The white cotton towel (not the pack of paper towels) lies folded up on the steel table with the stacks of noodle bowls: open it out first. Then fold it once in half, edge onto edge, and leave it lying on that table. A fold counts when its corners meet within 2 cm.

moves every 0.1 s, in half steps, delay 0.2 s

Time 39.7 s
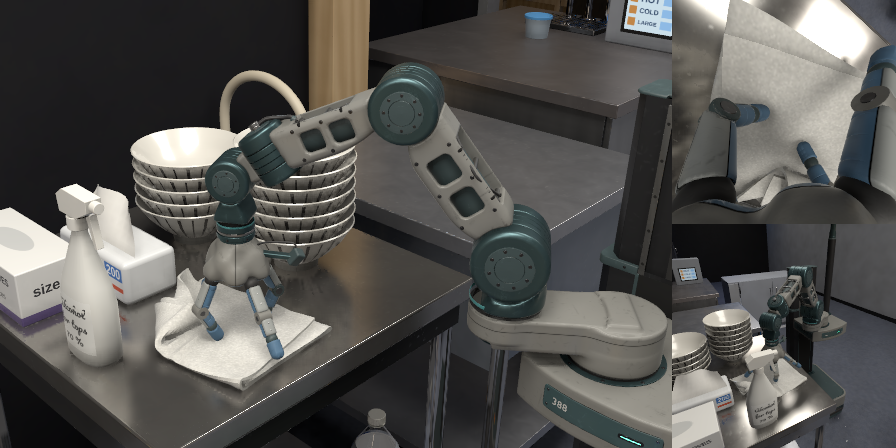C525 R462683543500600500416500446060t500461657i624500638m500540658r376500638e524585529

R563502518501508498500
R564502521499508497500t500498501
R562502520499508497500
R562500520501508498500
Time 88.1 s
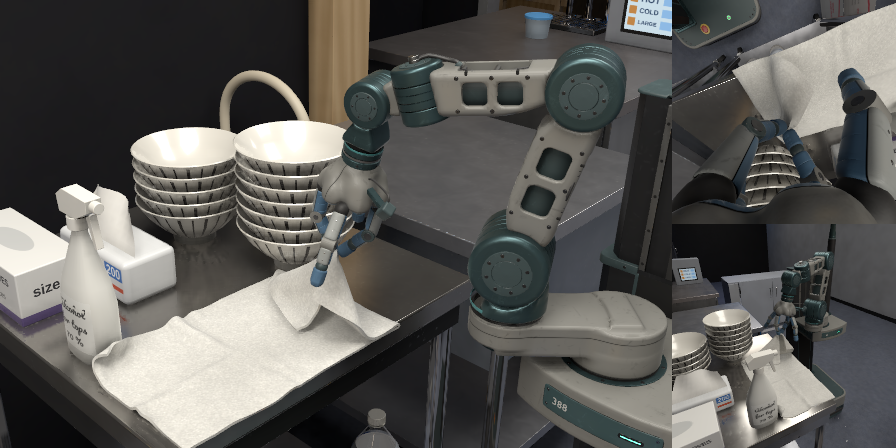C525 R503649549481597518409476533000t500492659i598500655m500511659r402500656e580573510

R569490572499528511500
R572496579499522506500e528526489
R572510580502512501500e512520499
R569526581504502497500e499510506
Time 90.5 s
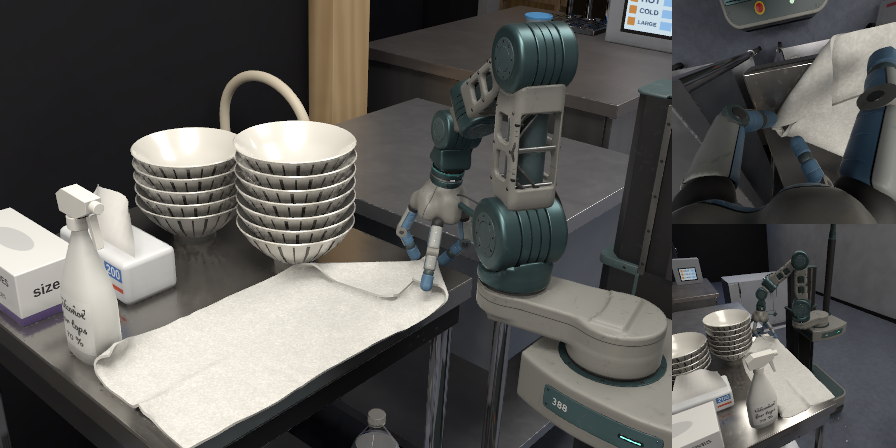C525 R545681601489599511402487515033t500474658i623500639m500526657r376500638e569571541

hold
R500472500500498500500i500500501
R504446497499494502500t500505500i501500500m500495500
R505448494496490503500
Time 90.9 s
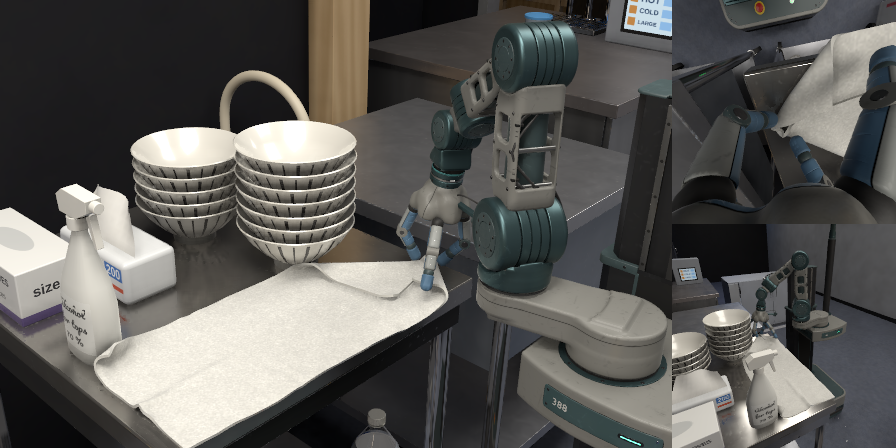C525 R545681601489599511402487515030t500476657i624500638m500525657r376500638e569571541

R505468489496488504500t500505500m500495500
R494488472494486508500t500504500m500495500
R483496449493484510500t500503499i499500501m500495498r501500501
R471500428492482512500t500510495i497500503m500486493r503500503e491502455
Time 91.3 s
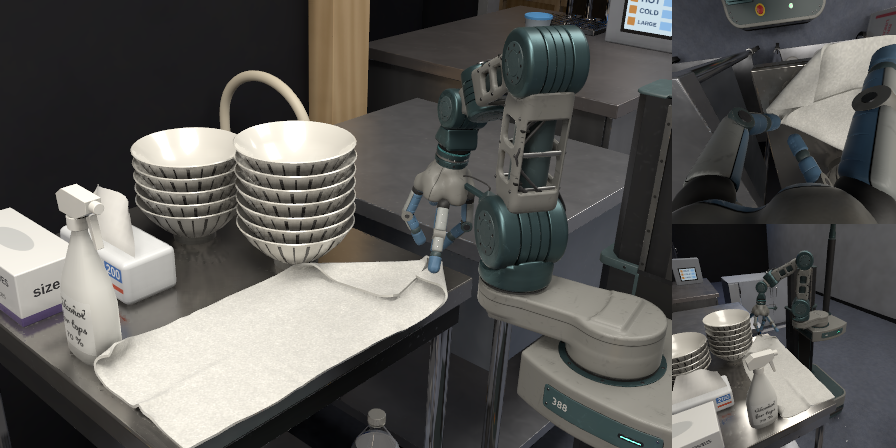C525 R546672600486599508402485509021t500480658i624500638m500520657r376500638e572572534

R465502418493480514500t500503499i499500501m500495498r501500500e479502443
R462504411495480515500t500506497i497500502m500491495r503500502e476502441
R463502417496482513500t500508496i495500505m500488493r505500505e476502445
R477500448496490509500t500498501i501500499m500504502r499500499e483500467
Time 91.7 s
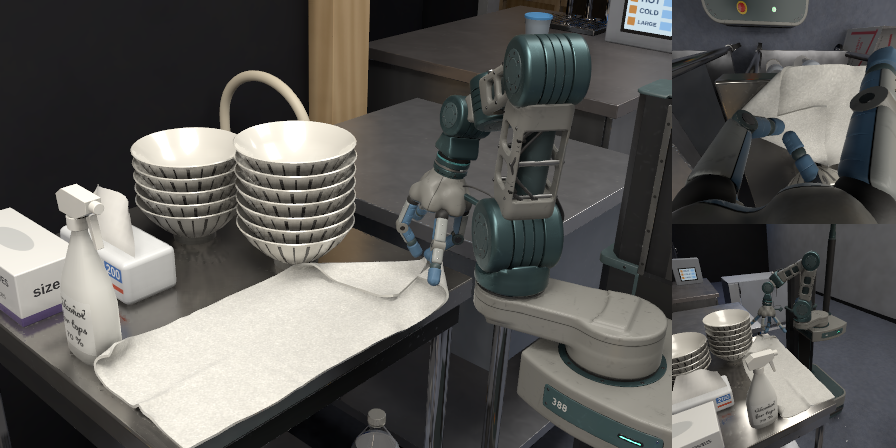C525 R539672584476597501403476496004t500487655i623500639m500511654r377500639e570572525

R492500480496496503500t500499501i498500501m500501501r502500501
Rt500495503i496500503m500506504r504500503
Rt500501500i494500505m500499500r506500505
Rt500495502i505500496m500507504r495500496
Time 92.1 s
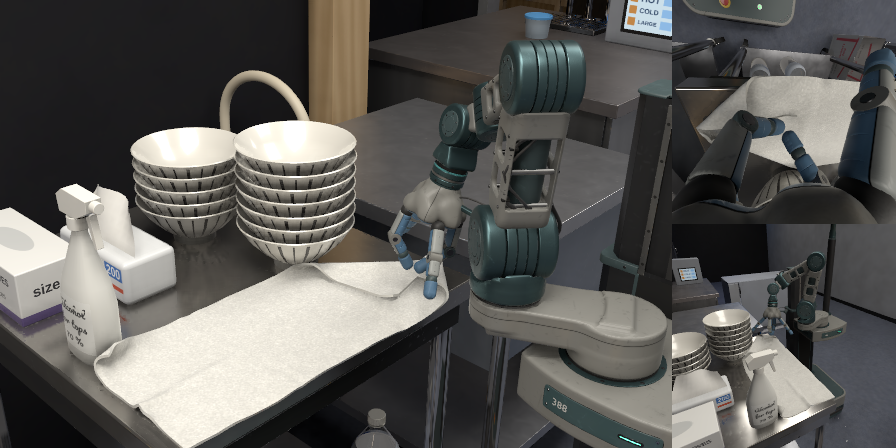C525 R535672575471596497405471490002t500488655i620500641m500509653r380500641e567572517

R488506519500498496500t500494502m500508503
R469518554501492489500
R457528577503488486500
R458532580504490484500
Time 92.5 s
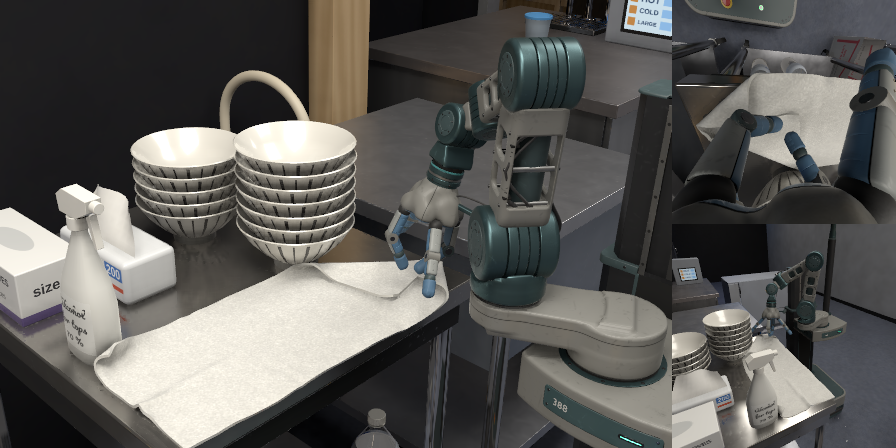C525 R534673578473596497404473489014t500483657i622500640m500516657r378500640e567572520

R472532560504492488500
R492530534
R513524513503500499500
R526514502
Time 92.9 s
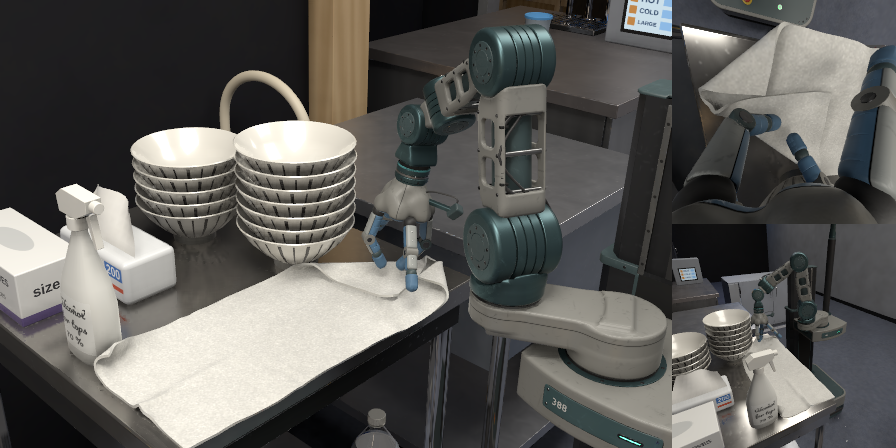C525 R527680592483598495403482481018t500481658i624500638m500518657r376500638e562573540

R537508498
R552504499
R565500499
R572500500
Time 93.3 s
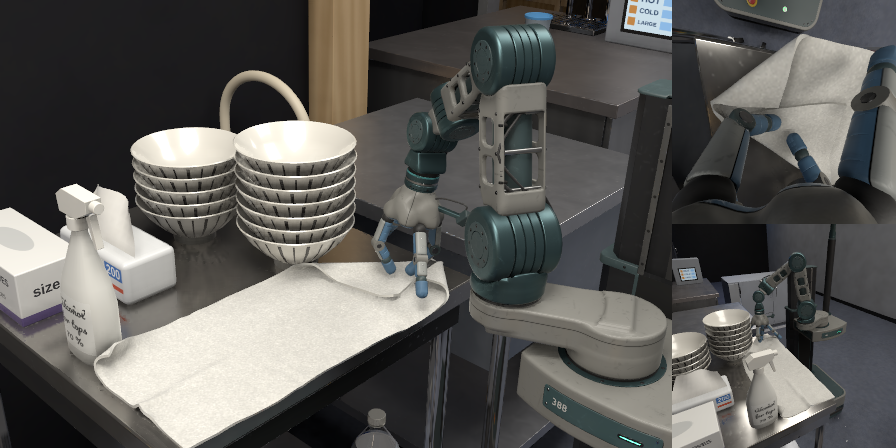C525 R533683592483598496403483481018t500482658i624500638m500518657r376500638e562573543

R573500501e513498488
R573500501e507498490
R568496498e506500492
R559494498e506500492
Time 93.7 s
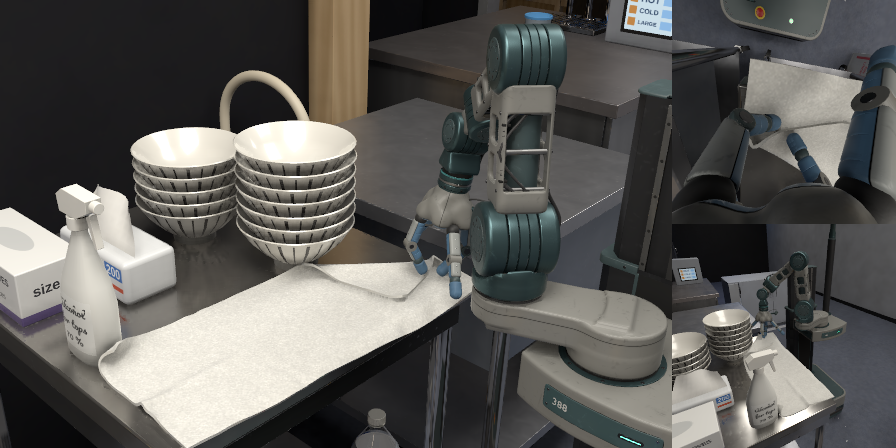C525 R548683593482598497403482481018t500481658i624500638m500518657r376500638e566572540

R547482501e503500486
R531464500
R506462492500502500500
R479474479498502504500
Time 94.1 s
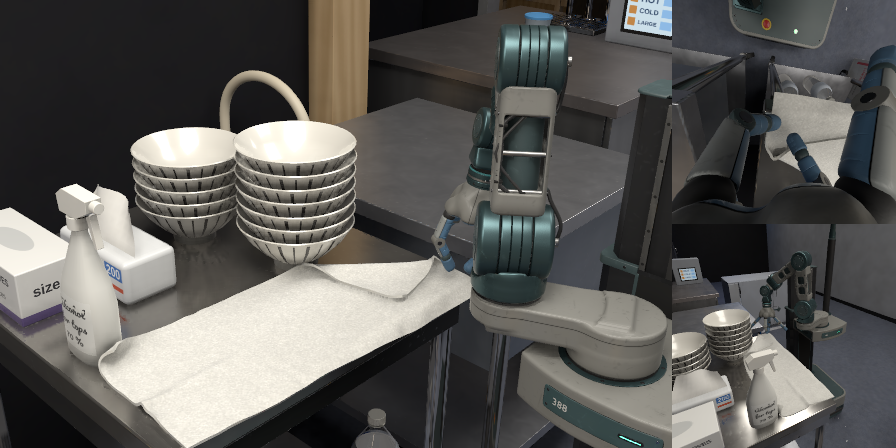C525 R559680592483598497403482481018t500481658i624500638m500518657r376500638e567572538

R453488463498504508500
R432494453499508511500
R419496444498510513500
R413498441496510512500
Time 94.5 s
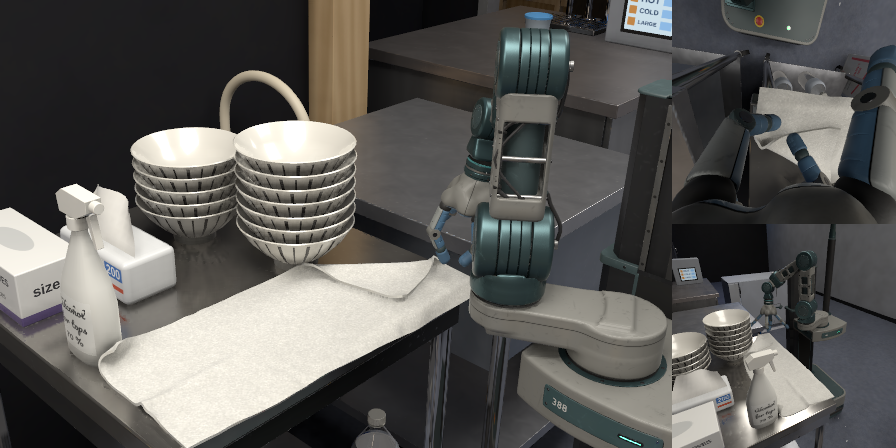C525 R554675587479598497404479484018t500481658i624500638m500518657r376500638e566571531

R433500455497506510500
R467500477499502506500
hold
R500500500499500502500
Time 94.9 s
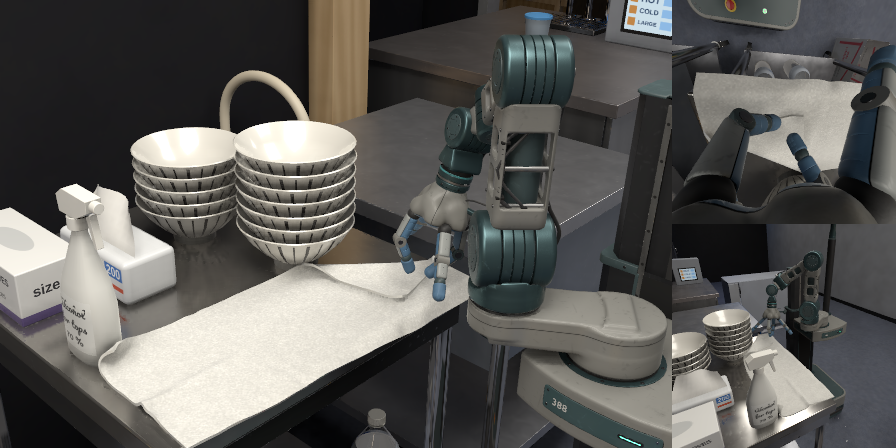C525 R538674577472596497405472490018t500481658i624500638m500518657r376500638e564571521

hold
R498500499499498502500
R486502484496486507500
R471504468493474514500
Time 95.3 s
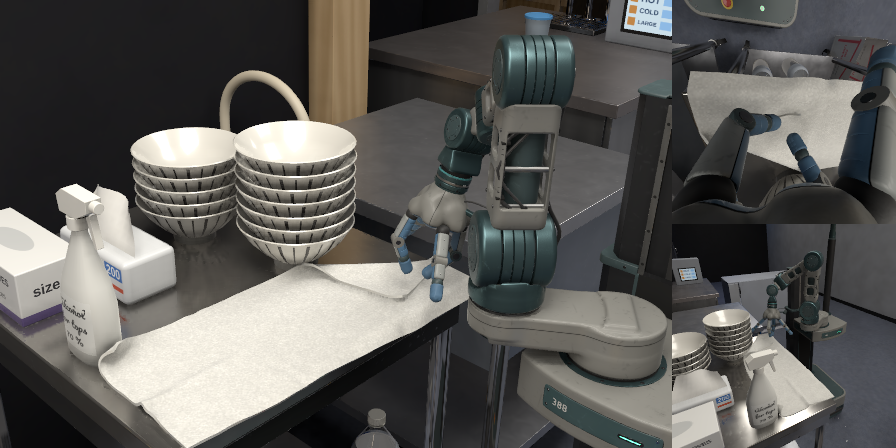C525 R537674576471596497405471490018t500481658i624500638m500518657r376500638e564571521

R466506461493468519500
R465508462494468521500
R468512466495472520500e496506527
R474516471496476518500e496510530
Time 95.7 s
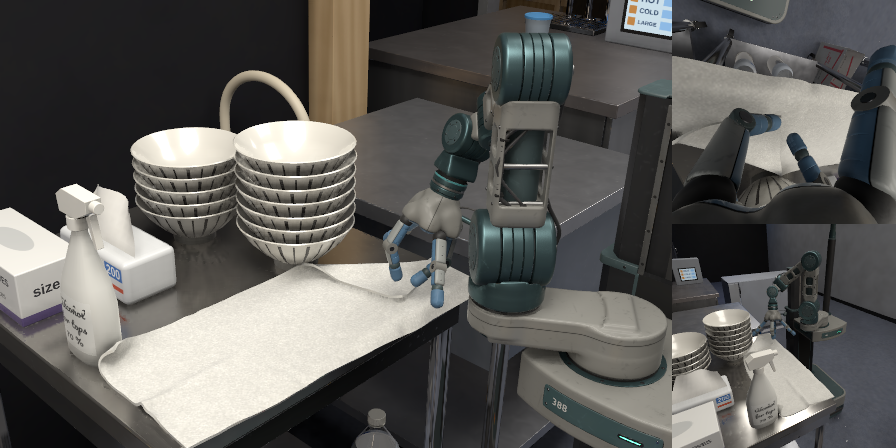C525 R531675570463592487412461474018t500481658i624500638m500518657r376500638e564571524

R484518479498484513500e500510527
R493518496498492508500e502508523
R496522509
R497522519
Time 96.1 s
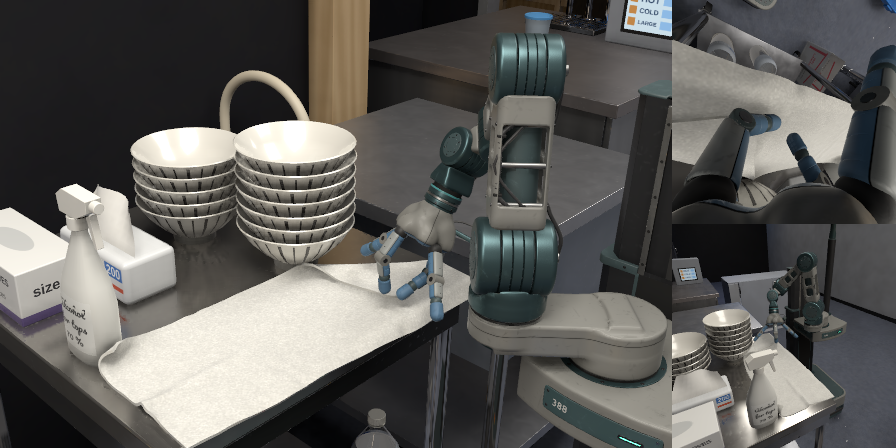C525 R527678565456587479421451463018t500481658i624500638m500518657r376500638e564573530

R496514534
R496504543
R494500553
R494500562
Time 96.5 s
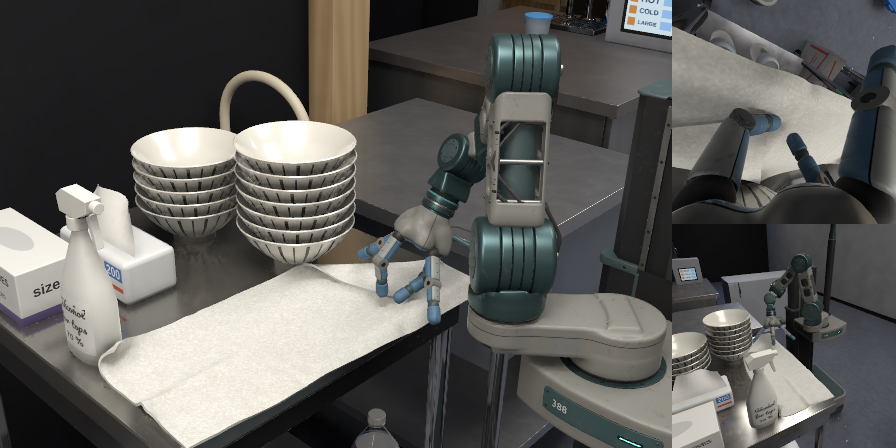C525 R526682570455586478422450462018t500481658i624500638m500518657r376500638e564575537

R493500572
R493500577
R492500579
R492500579e499528555
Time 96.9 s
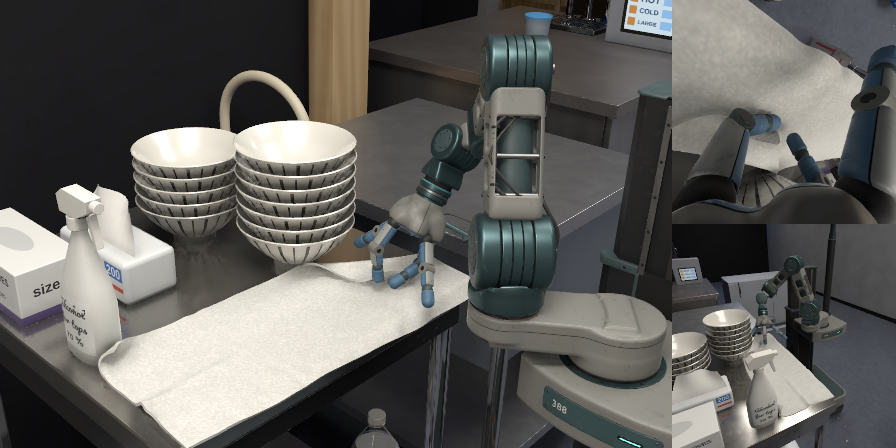C525 R524682583455587478422450462018t500481658i624500638m500518657r376500638e565577548

R493500577e500528554
R492502574502500501500
R493500577
R493500577
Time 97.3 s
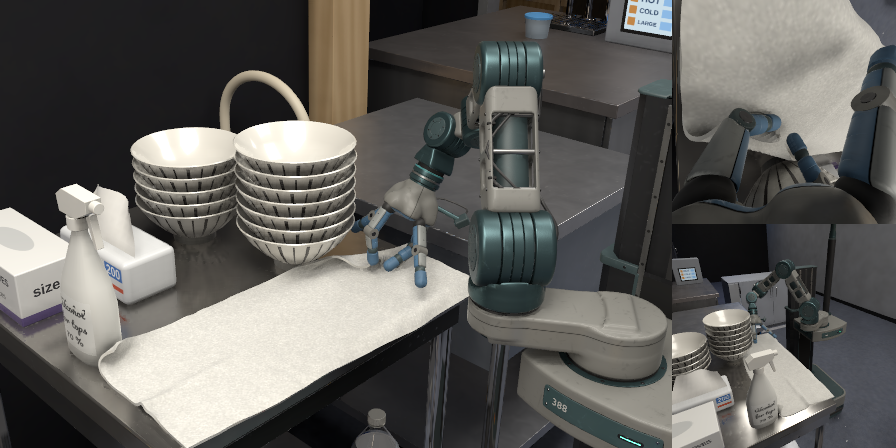C525 R523682600455587478422450462018t500481658i624500638m500518657r376500638e565583561

R491500576
R490500578
R492498574
R494498566
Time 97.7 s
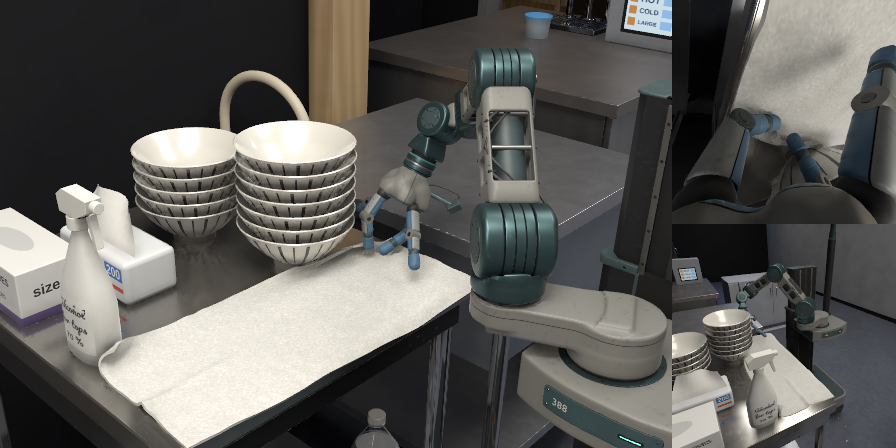C525 R521682616456587478422450462018t500481658i624500638m500518657r376500638e565589574

R496494554
R496486543t500495500m500505500
R499472529
R501460516504500497500
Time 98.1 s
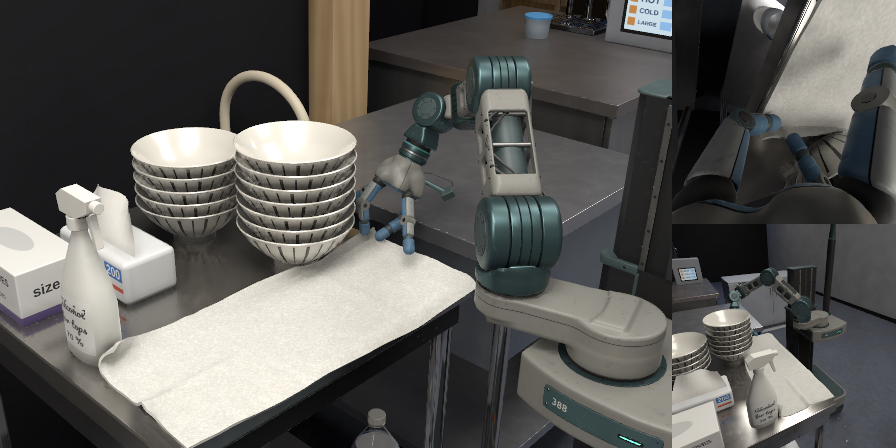C525 R520681629456587478422450462018t500481658i624500638m500519657r376500638e567595586

R508462502510502489500
R516474486516502481500
R522484473521502475500
R527488469523502471500
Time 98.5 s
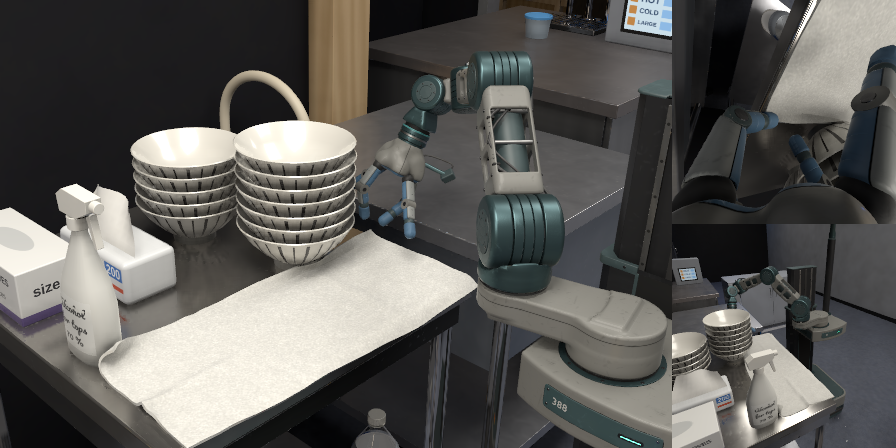C525 R522674632460590482419456461028t500477658i624500638m500523657r376500638e567593586

R531490464525502468500
R537492462525502468500
R542492456521502470500
R548494453515500474500
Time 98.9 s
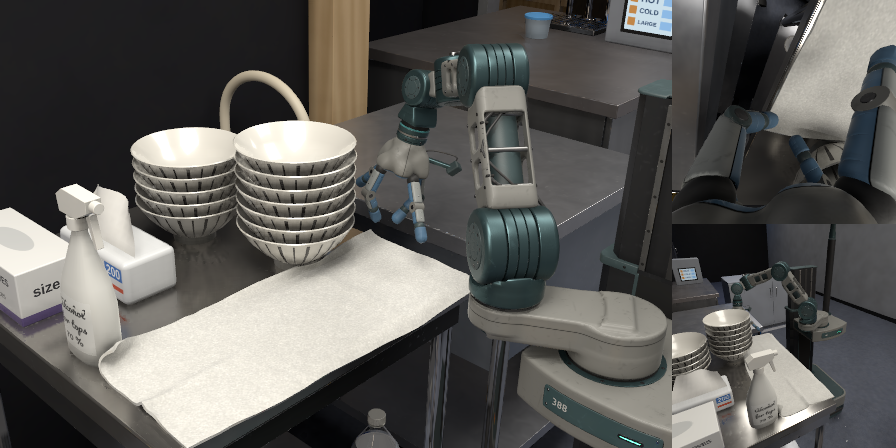C525 R528672626478597498412479456028t500476658i624500638m500523657r376500638e560585566

R548498448508496479500
R546502445500488487500
R543506441496478489500
R541506436496470491500
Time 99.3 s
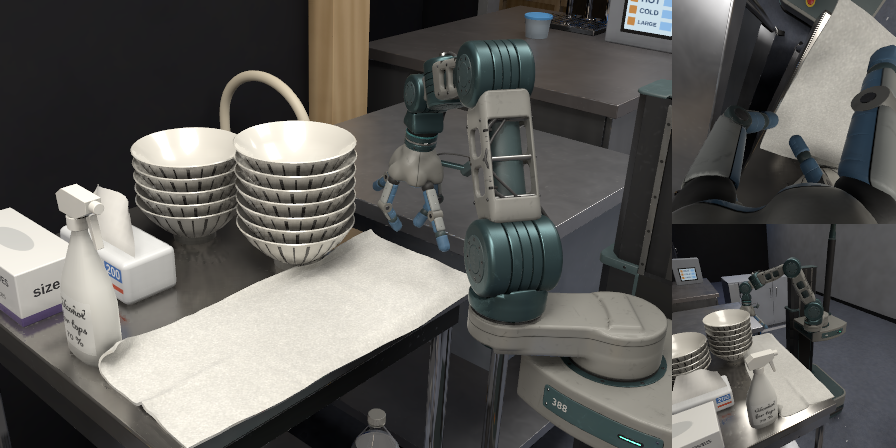C525 R537671616492599507411496454028t500476658i624500638m500523657r376500638e557579548

R538508434496466491500
R534510436496464491500
R531510437495462493500
R527510442495464493500
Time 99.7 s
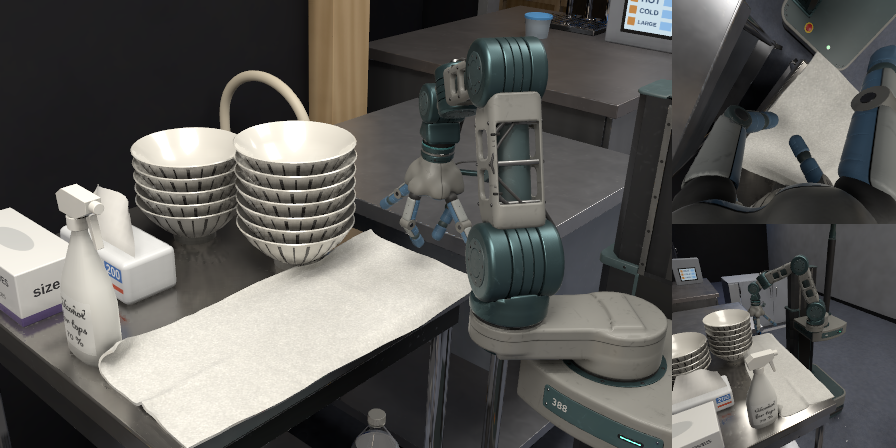C525 R545673603497600503424499435028t500476658i624500638m500523657r376500638e559576538

R518506464497478496500
R504504487
R501500498498500499500
R500500500
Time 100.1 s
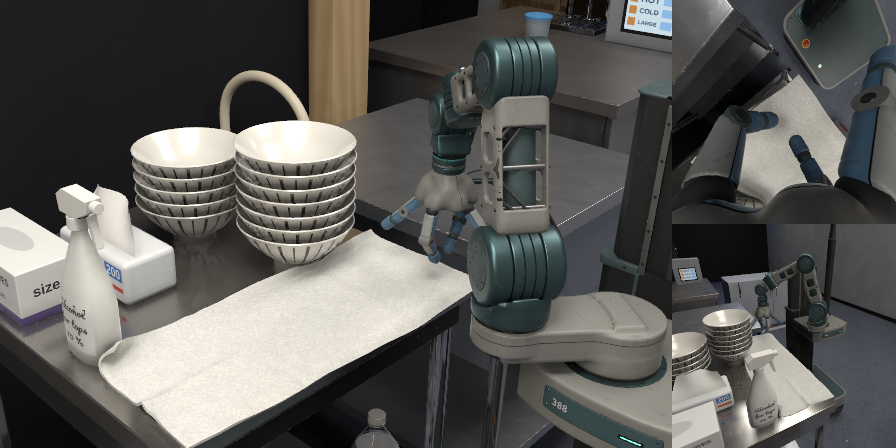C525 R550674593499600501439500421028t500476658i624500638m500523657r376500638e561574531

hold
R507514504
R519536512500504500500
R524548514
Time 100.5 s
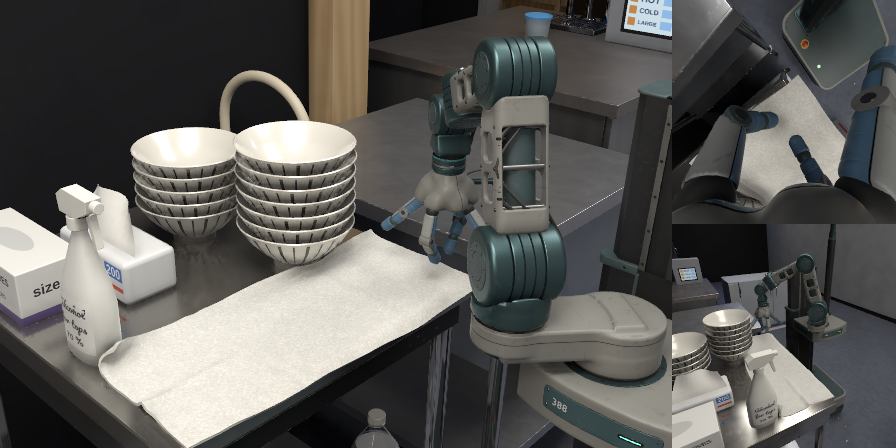C525 R550675593500600500439500421028t500476658i624500638m500523657r376500638e560574531

R516540508
R505528503
R502520501
R500512500t500505500m500495500
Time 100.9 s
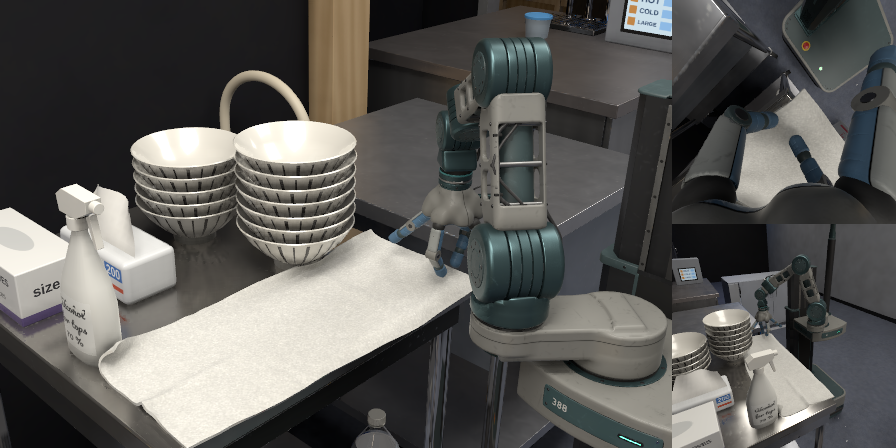C525 R554683595500600500437499422028t500476658i624500638m500523657r376500638e561576537

R497504496
R496504494t500505500
R496504494t500505500m500496500
R496504494t500504500m500496500
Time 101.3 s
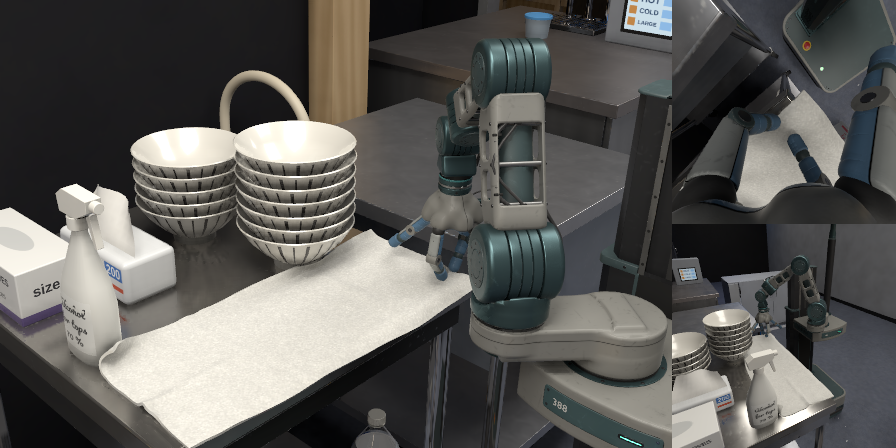C525 R554685595500600500437500422019t500481657i624500638m500520657r376500638e561576538

R495504493t500504500
R495504493t500504501m500497501
R495504493t500504501m500497501
Rt500504500m500497501
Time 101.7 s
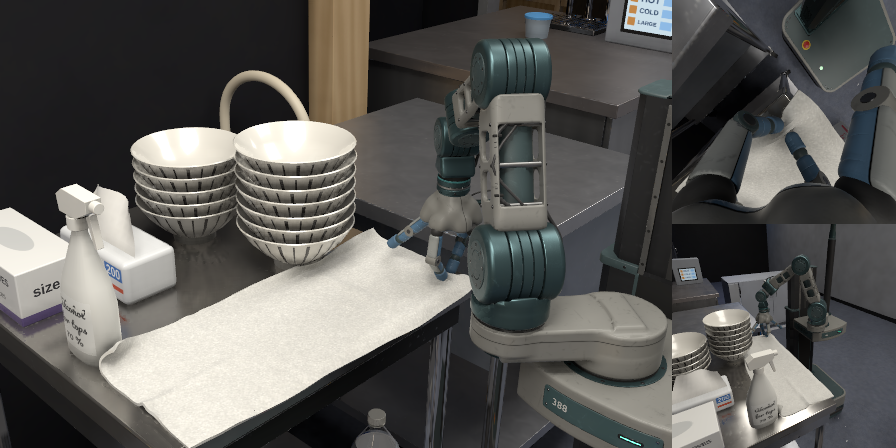C525 R553685594500600500437500422009t500487657i624500638m500515657r376500638e560576537

Rt500505500m500496501
R496496496m500496500
R495484493t500502499m500498499
R493472492t500514492i498500501m500481489r502500501
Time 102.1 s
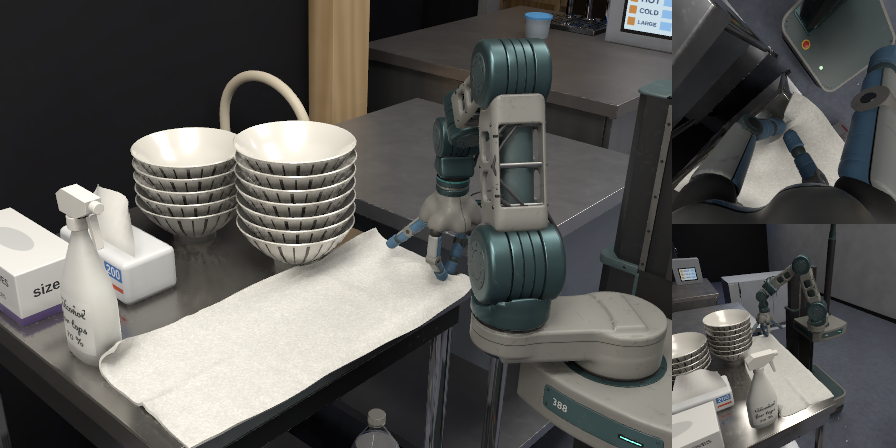C525 R552685594500600500437500422003t500490658i624500638m500512658r376500638e560576536

R493464492t500524485i495500504m500467477r505500504
R492464494t500530478i493500506m500459466r507500506
R494464495i493500505m500460467r507500505
R496472496i493500505r507500505
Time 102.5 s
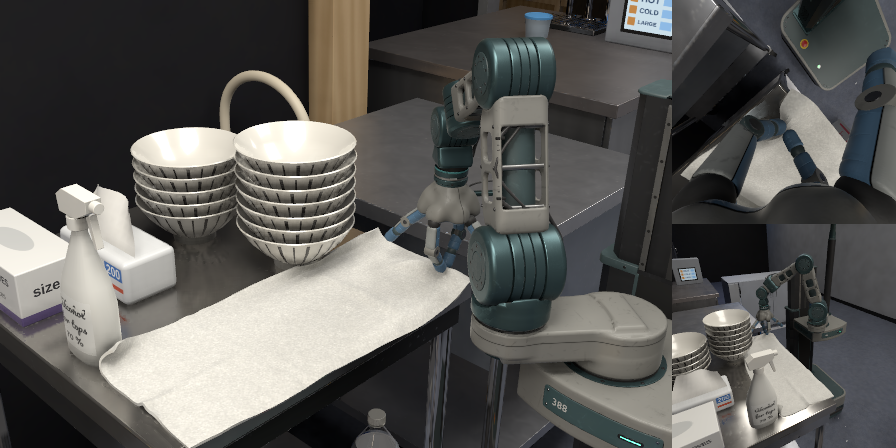C525 R551679592500600500437500422000t500491658i621500641m500511658r379500641e560575532

R497486496i493500505r507500505
Rt500529479i493500505r507500505
Ri493500505r507500505
Ri493500504r507500504
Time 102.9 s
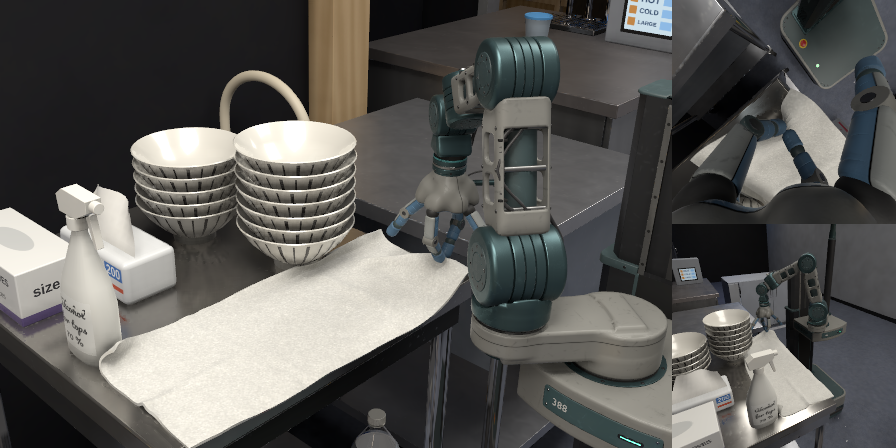C525 R550674591500600500437500422000t500491658i612500647m500510657r388500647e561574529

Ri493500504r507500504
Ri492500504r508500504
Ri493500504r507500504
Ri494500503r506500503
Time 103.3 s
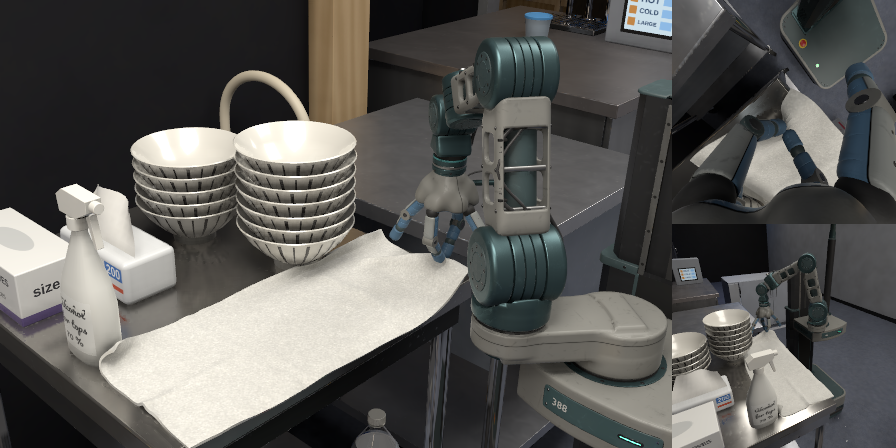C525 R550674591500600500437500422000t500491658i604500652m500510657r396500652e561574529

hold
R491476491502504501500
R477436475506508505500
R465412462509510509500
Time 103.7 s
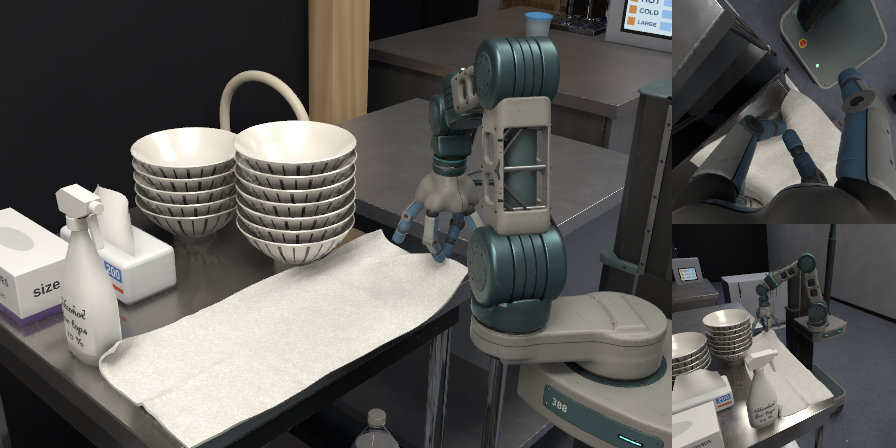C525 R550674591500600500437500422000t500491658i598500655m500510657r402500655e561574529

R458410454508510511500
R455414451506510510500
R453416445506510510500
R452420440506510510500
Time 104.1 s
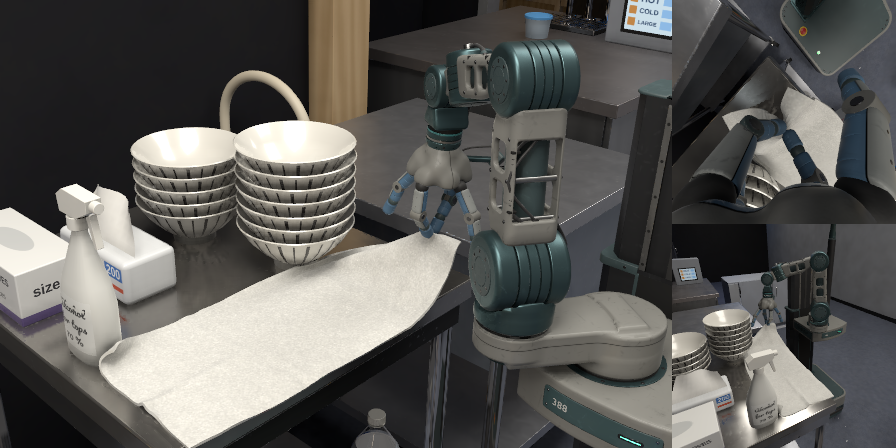C525 R542656583494600507431501427000t500491658i597500656m500510657r403500656e563572514

R449426437506510510500
R446434433504508509500
R442442428503506508500
R436450428501504507500
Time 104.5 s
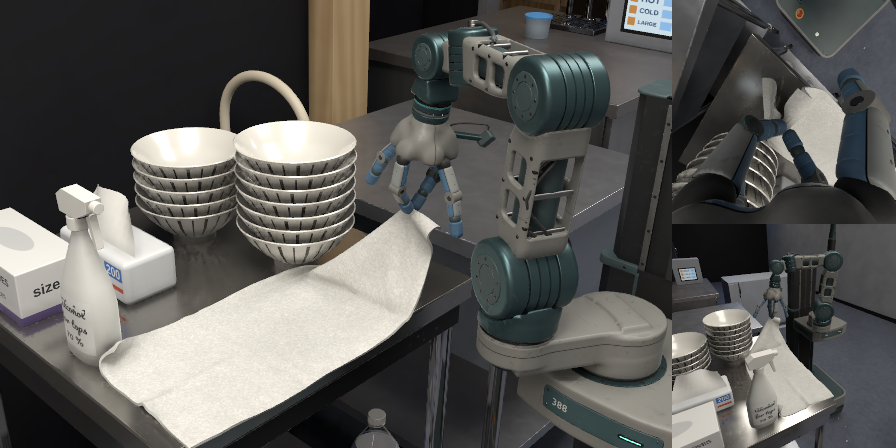C525 R531640571488598513426500433000t500491658i597500656m500510657r403500656e567572498

R430460425498502504500
R427470423495500502500
R427476423492498503500
R427482423489498504500
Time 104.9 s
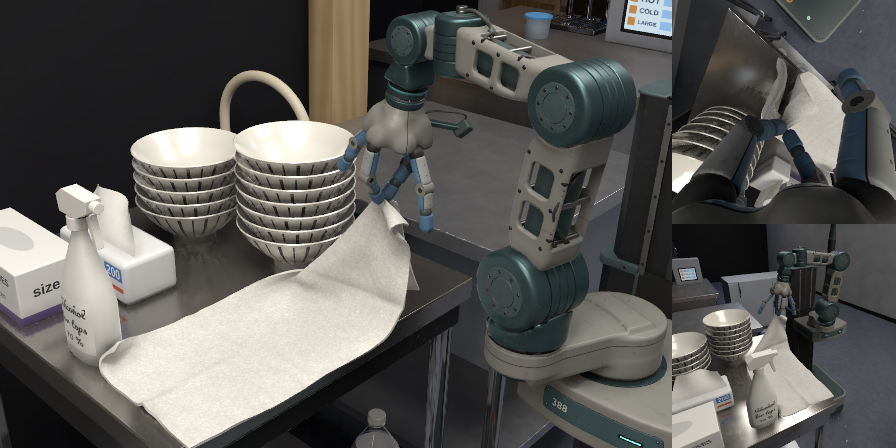C525 R518630555485598514424498435000t500491658i597500656m500510657r403500656e572572491

R425488422489498504500
R422500423490498502500
R421512425490498502500
R420524427490498502500
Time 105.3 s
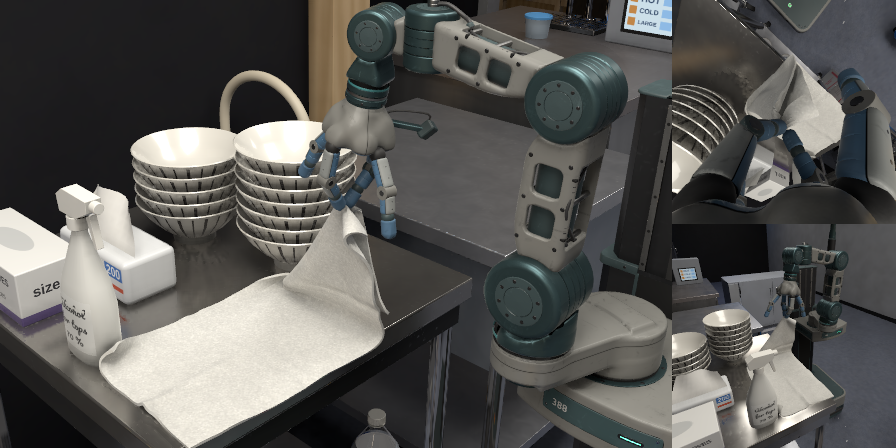C525 R502626539484598508425493434000t500491658i597500656m500510657r403500656e571572493

R421532429487498503500
R423538430488498501500
R427544432490500502500
R433556433490502502500
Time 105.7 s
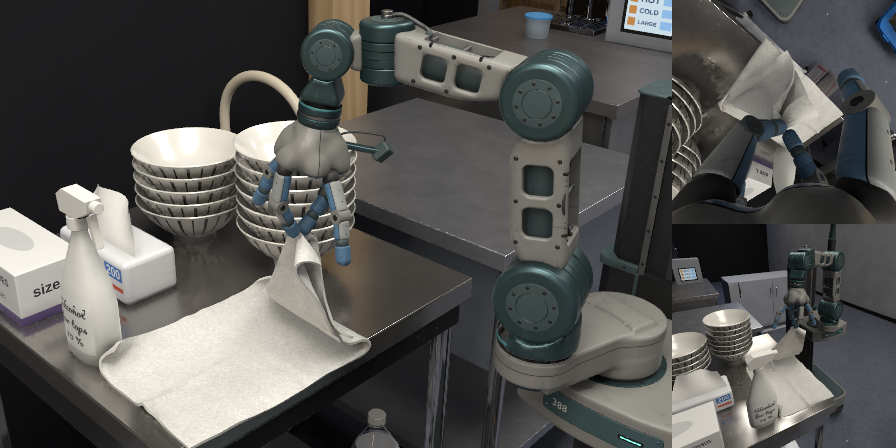C525 R487630525484599502425489434000t500491658i597500656m500510657r403500656e564572497

R441566435490504502500
R446576442492506503500
R451582446493506501500
R453582450495504502500
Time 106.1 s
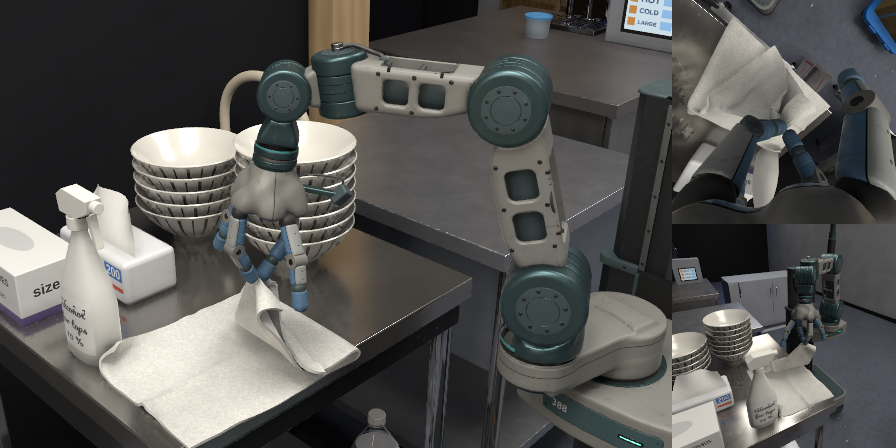C525 R472643510484599495424484437000t500492658i597500656m500510657r403500656e553574498

R453582454
R455580460498500504500
R457576465498500504500
R465570471498500504500
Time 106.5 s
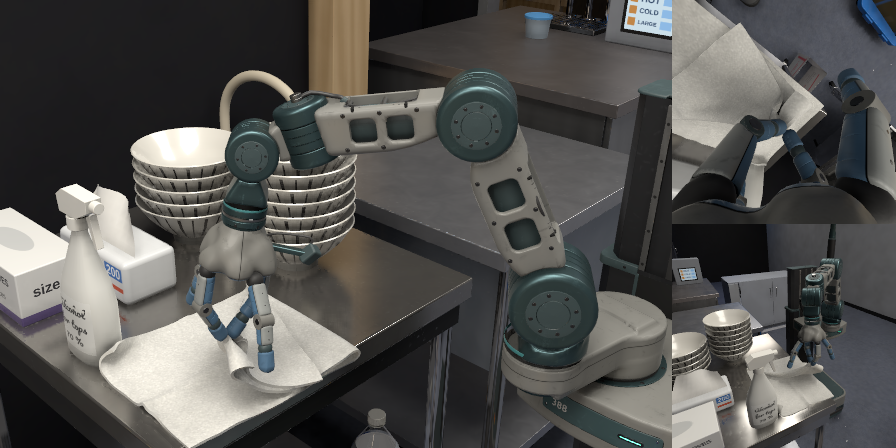C525 R463658500484598492422482439000t500492658i597500656m500510657r403500656e543578496

R476566477
R483560485
R487554491
R494536495
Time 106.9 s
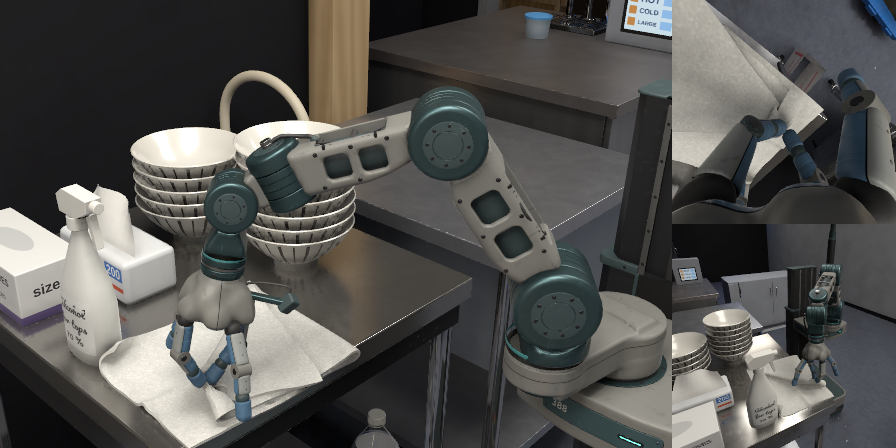C525 R455674493482598492423481439000t500492658i597500656m500510657r403500656e534584494

R499516497
hold
hold
hold
